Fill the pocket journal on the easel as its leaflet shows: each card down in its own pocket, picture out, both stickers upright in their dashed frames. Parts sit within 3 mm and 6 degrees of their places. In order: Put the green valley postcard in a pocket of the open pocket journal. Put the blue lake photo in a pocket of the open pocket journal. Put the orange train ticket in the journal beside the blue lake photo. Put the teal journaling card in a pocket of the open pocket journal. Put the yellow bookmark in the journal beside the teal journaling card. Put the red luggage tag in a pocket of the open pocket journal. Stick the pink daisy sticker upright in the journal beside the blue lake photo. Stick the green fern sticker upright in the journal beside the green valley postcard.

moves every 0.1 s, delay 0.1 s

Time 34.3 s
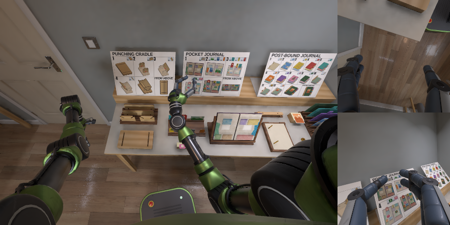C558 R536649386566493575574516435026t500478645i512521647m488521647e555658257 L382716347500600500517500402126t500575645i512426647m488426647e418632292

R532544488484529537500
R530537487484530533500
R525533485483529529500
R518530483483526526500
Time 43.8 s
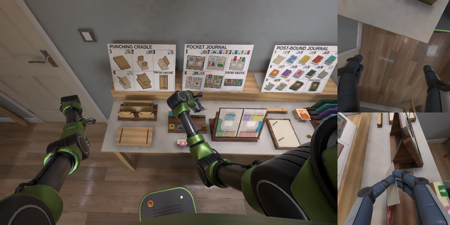C558 R548692374568573499498500400000t500495645i512506646m488507646e542657277 L378719344500600500518500402126t500575645i512426647m488426647e414636288

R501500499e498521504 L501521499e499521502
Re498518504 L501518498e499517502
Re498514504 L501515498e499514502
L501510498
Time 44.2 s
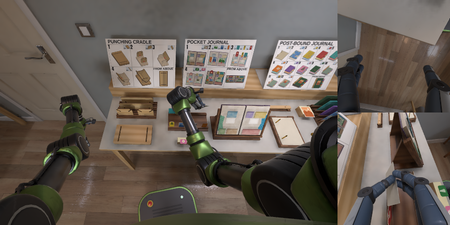C558 R548680378568573499499500400000t500495645i512506646m488507646e543651281 L379714346500600500519500402126t500575645i512426647m488426647e415630291

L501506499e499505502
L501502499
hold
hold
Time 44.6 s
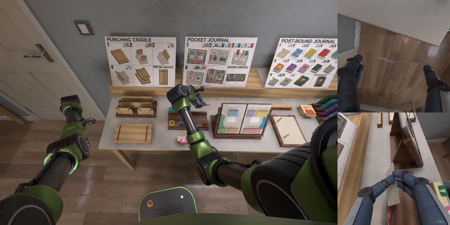C558 R549680376568573499498500400000t500495645i512506646m488507646e543654280 L379717345500600500518500402126t500575645i512426647m488426647e415633290

hold
R501501500499500500500
R502503501497500499500
R502505503494500499500
R503506505492500498500
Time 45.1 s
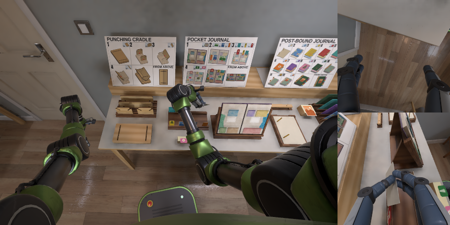C558 R549680381569573498500498400000t500495645i512506646m488507646e544653285 L380716347500600500519500402126t500575645i512426647m488426647e416632292

R503506507490501498500
R503507508488501498500
R503508508487501498500
R503509509486500498500
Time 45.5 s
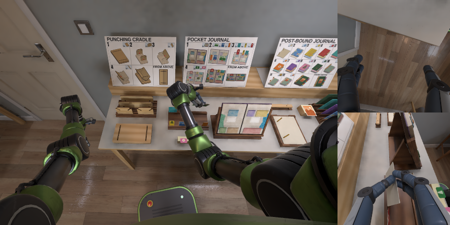C559 R550683383571570489499486401000t500495645i512506646m488507646e542650292 L380716347500600500519500402126t500575645i512426647m488426647e416632292

R504509509486500498500
R504510508487500497500
R503512507487500497500
R502514506488500498500
